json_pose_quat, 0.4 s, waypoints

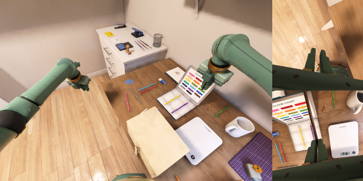R 491 -326 238, 8 -14 -99, -85 -53 0, 6. L 593 316 102, 20 -3 -98, -13 -99 0, 12. Base. Head 0 50. Camera 141 0 626, 64 0 -77, 0 -100 0
{"right": {"position": [0.491, -0.326, 0.238], "rotation": [0.041, 0.873, -0.481, 0.071], "gripper": 0.006}, "left": {"position": [0.593, 0.316, 0.102], "rotation": [0.007, 0.992, -0.065, 0.103], "gripper": 0.012}, "base": [0.000, 0.000, 0.000], "head": [0.001, 0.873]}

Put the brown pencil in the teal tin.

{"right": {"position": [0.481, -0.246, 0.158], "rotation": [0.039, 0.872, -0.483, 0.067], "gripper": 0.000}, "left": {"position": [0.593, 0.317, 0.103], "rotation": [0.008, 0.992, -0.065, 0.106]}, "head": [0.005, 0.871]}
